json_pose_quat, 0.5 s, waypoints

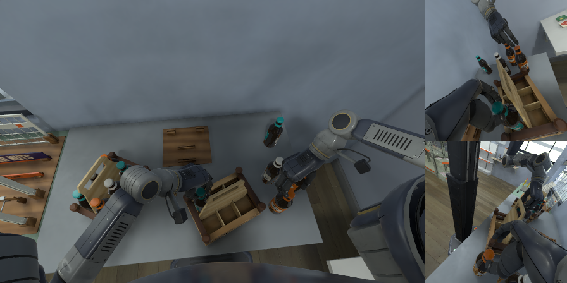R 262 -276 229, -31 -5 -95, -18 98 1, 48, tips 15 15 124, 24 78 125, 6 78 125, -10 41 66, -21 39 59. L 289 9 215, -9 -10 -99, -54 84 -3, 19, tips 16 -26 124, 24 -60 125, 7 -60 125, -10 -43 56, -22 -42 51. Base. Head -6 60. Camera 99 -8 855, 49 -5 -87, -10 -99 0
{"right": {"position": [0.262, -0.276, 0.229], "rotation": [0.157, 0.088, -0.984, 0.010], "gripper": 0.048, "thumb": [0.015, 0.015, 0.124], "index": [0.024, 0.078, 0.125], "middle": [0.006, 0.078, 0.125], "ring": [-0.010, 0.041, 0.066], "little": [-0.021, 0.039, 0.059]}, "left": {"position": [0.289, 0.009, 0.215], "rotation": [0.058, 0.278, -0.958, 0.034], "gripper": 0.019, "thumb": [0.016, -0.026, 0.124], "index": [0.024, -0.060, 0.125], "middle": [0.007, -0.060, 0.125], "ring": [-0.010, -0.043, 0.056], "little": [-0.022, -0.042, 0.051]}, "base": [0.000, 0.000, 0.000], "head": [-0.100, 1.050]}

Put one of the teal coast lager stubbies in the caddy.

{"right": {"gripper": 0.049, "index": [0.024, 0.079, 0.125]}, "left": {"position": [0.287, 0.009, 0.203], "gripper": 0.004, "thumb": [0.019, -0.053, 0.116], "index": [0.022, -0.048, 0.121], "middle": [0.006, -0.046, 0.117], "little": [-0.021, -0.041, 0.052]}, "head": [-0.102, 1.049]}
